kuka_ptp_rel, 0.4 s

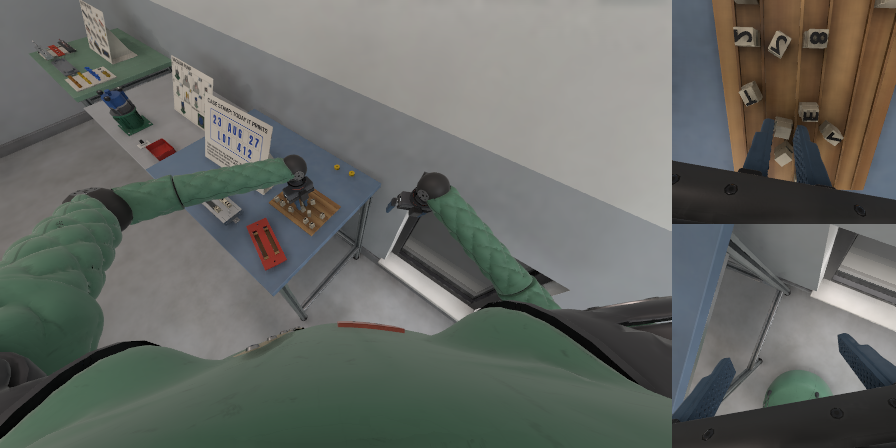R joints 0 39 -14 126 34 -92 44, 583 -311 107, 28 8 -96, -18 -97 -14, 110. L joints 60 34 -88 99 62 -79 -80, 699 77 46, 0 1 -100, 54 -84 0, 22. Torso joints 915. Base. Camera 131 -9 799, 52 -5 -85, -10 -99 0

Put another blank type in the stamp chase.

L: PTP_REL {A1 -0.42, A2 -0.28, A3 -0.20, A4 -0.74, A5 -0.29, A6 0.43, A7 -0.26}
L: GRIP(10.2)
